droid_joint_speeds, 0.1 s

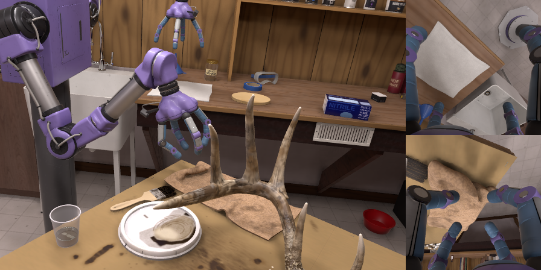R joints 22 7 117 66 -151 29, 608 -307 100, 42 -8 -91, 76 57 30, 73, tips 0 -47 179, 47 0 178, 0 46 179, -47 0 178. L joints 0 139 117 -68 83 -96, 444 406 297, 0 0 -100, 0 -100 0, 195, tips 0 110 179, 110 0 179, 0 -110 179, -110 0 179. Camera 698 -1289 583, -5 91 -41, 99 10 9

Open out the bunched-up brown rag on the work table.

[0.05, -0.20, -0.29, -0.57, 0.57, -0.63, 0.62, 0.000, -0.015, 0.000, 0.023, 0.000, 0.013, 0.000, 0.032, 0.006, -0.022, 0.000, 0.016, 0.01, 0.01, 0.01, 0.01, 0.00, 0.01, 0.00, 0.000, 0.000, 0.000, 0.000, 0.000, 0.000, 0.000, 0.000, 0.000, 0.000, 0.000, 0.000]
